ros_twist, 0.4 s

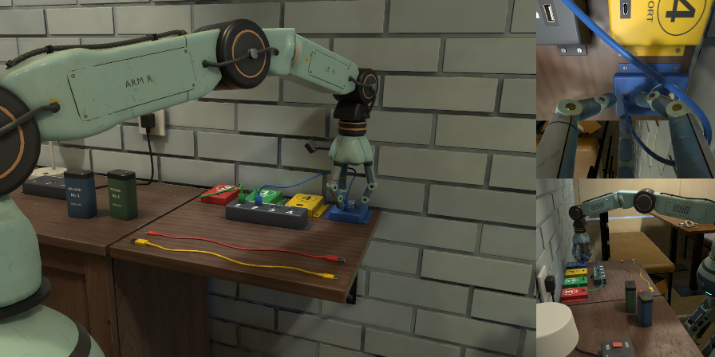R 575 -361 846, 0 0 -100, 79 -61 0, 29, tips 0 -23 146, 19 11 147, -19 11 146. Base. Camera -418 -411 1159, 94 22 -26, 23 -97 1

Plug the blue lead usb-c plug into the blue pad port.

twist: {linear: {x: 0.000, y: 0.000, z: 0.000}, angular: {x: 0.00, y: 0.00, z: 0.09}}
gripper: {position: 0.030}
thumb: {thumb_x: 0.000, thumb_y: 0.000, thumb_z: 0.000}
index: {index_x: 0.000, index_y: 0.000, index_z: 0.000}
middle: {middle_x: 0.000, middle_y: 0.000, middle_z: 0.000}
cmd_vel: {linear: {x: 0.000, y: 0.000}, angular: {z: 0.000}}
